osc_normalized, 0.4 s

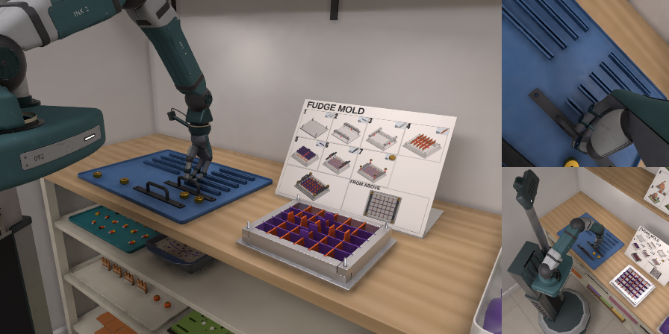R 195 493 896, -26 -54 -80, 35 72 -60, 4, tips 15 36 124, 24 55 125, 6 55 125. Base. Camera 622 -537 1309, -22 92 -33, 97 23 0

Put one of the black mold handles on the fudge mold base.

[0.004, 0.001, 0.163, 0.000, 0.000, -0.007, 1.00, 0.000, 0.000, 0.000, 0.000, 0.000, 0.000, 0.000, 0.000, 0.000, 0.000, 0.000, 0.000]
